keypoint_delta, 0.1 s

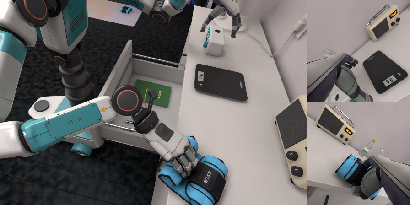R 121 467 174, 31 93 -20, 77 -37 -51, 50, tips 16 24 120, 21 89 122, 4 88 123, -13 90 121, -27 89 104. L 278 319 598, 0 100 0, -98 0 20, 93, tips 15 10 122, 21 -103 119, 4 -105 123, -13 -106 119, -28 -101 98. Camera 738, 9 79 61, 99 -11 0

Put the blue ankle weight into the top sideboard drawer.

R501492499536483476465518524t502530489i500481501m500486499l500498501 L500500499
